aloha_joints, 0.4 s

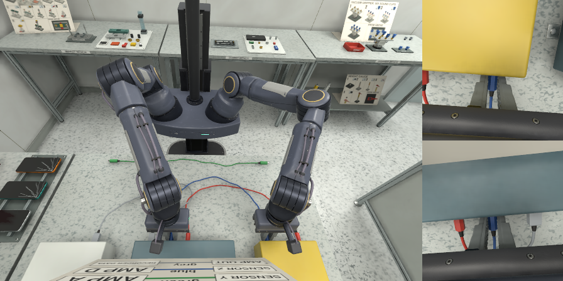R joints -19 61 -2 59 -25 58 29, 638 -35 854, 19 0 -98, 1 -100 0, 13. L joints 30 61 57 67 -73 74 28, 636 259 852, 19 0 -98, 1 -100 0, 13. Torso joints 453. Base. Camera 778 56 1490, -63 4 -77, 0 100 5
[0.526, 1.071, 0.998, 1.174, -1.278, 1.295, 0.489, 0.11, -0.336, 1.062, -0.029, 1.036, -0.431, 1.011, 0.509, 0.11, 0.453, 0.000, 0.000, 0.000]

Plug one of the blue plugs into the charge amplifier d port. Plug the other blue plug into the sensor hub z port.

[0.537, 1.060, 0.998, 1.199, -1.282, 1.273, 0.502, 0.00, -0.345, 1.046, -0.039, 1.070, -0.442, 0.976, 0.525, 0.00, 0.453, 0.001, 0.000, -0.001]
